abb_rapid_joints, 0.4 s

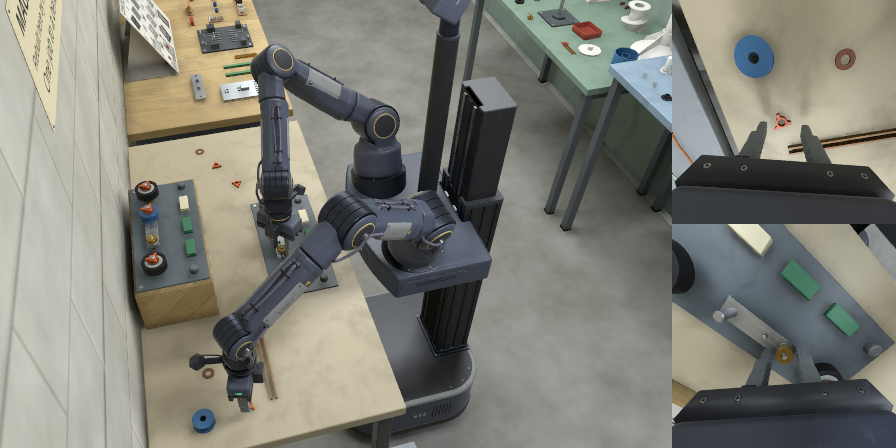R joints -10 54 36 103 -55 60 -147, 389 37 41, 0 0 -100, -70 71 0, 34. L joints 15 46 -16 65 -7 61 -38, 552 445 42, 0 0 -100, -27 -96 0, 48. Torso joints 530. Camera 551 1184 1304, -18 -68 -71, -97 26 0
T_ROB_R: MoveAbsJ [-9.7,54.0,36.4,102.8,-55.0,59.6,-146.7], vmax, fine, tool0;
T_ROB_R: g_MoveTo 34.2;
T_ROB_L: MoveAbsJ [15.2,46.5,-15.9,65.0,-7.4,61.0,-38.2], vmax, fine, tool0;
T_ROB_L: g_MoveTo 47.9;
Set_torso [530.1];

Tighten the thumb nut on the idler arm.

T_ROB_R: MoveAbsJ [-9.7,54.0,36.4,102.8,-55.0,59.5,-146.6], vmax, fine, tool0;
T_ROB_R: g_MoveTo 0.2;
